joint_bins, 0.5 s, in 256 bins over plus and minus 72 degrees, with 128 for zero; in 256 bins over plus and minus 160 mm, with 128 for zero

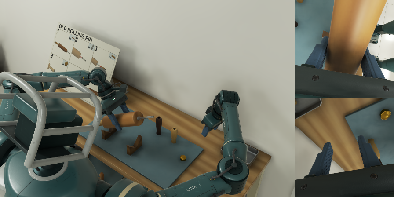R joints 93 40 -86 66 -80 81 -42, 610 -239 988, 15 27 -95, -93 37 -4, 46. L joints 94 40 -89 97 -62 68 -47, 463 58 1008, -9 -57 -82, -99 15 0, 54. Torso joints 366. Base. Camera -371 -533 1957, 67 39 -63, 50 -87 -1

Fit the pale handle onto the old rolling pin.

132 100 121 120 122 142 134 113 128 128 128 128 128 128 128 101 128 128 128 128
